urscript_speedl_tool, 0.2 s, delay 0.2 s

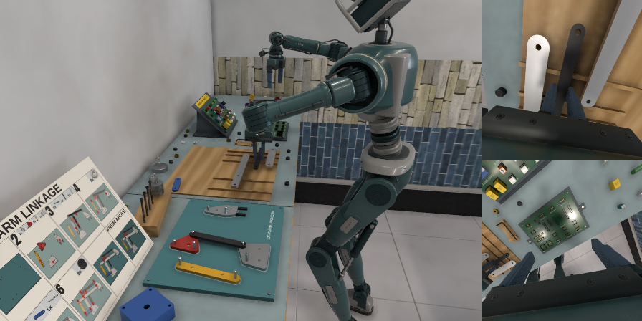R 163 412 1789, 0 100 0, 49 0 87, 110. L 69 626 1395, 1 100 1, -98 1 17, 19. Base. Camera 652, 0 42 91, 100 1 0

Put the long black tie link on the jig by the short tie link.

speedl(in_tool([0.000, 0.000, 0.000, 0.00, 0.00, 0.00]), a=5) # right
rq_move(0) # right
speedl(in_tool([0.097, 0.025, -0.080, 0.00, 0.00, 0.04]), a=5) # left
rq_move(228) # left
set_base([0.000, 0.000, 0.00])
